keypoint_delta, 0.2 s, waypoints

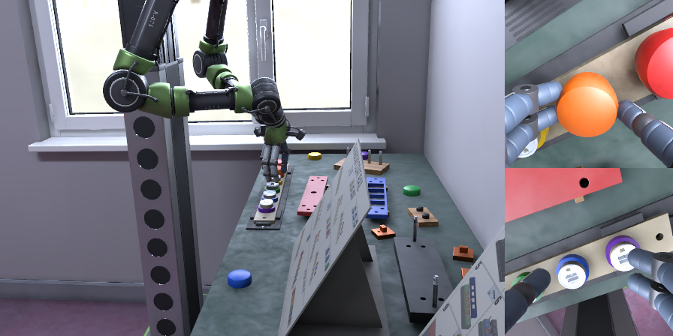R 52 440 1383, 0 100 0, -43 0 -91, 64, tips 0 -41 146, 12 40 146, -12 40 147. L 58 509 1650, 1 100 -3, 68 2 73, 44, tips 0 31 145, 12 -30 147, -12 -31 147. Base. Camera 557, -1 29 96, 100 5 0

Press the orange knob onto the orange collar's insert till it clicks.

R500500500502500504498500496t500500500i500501500m500500500 L500501500505500506495500495t500505500i500494500m500495500 B500500500
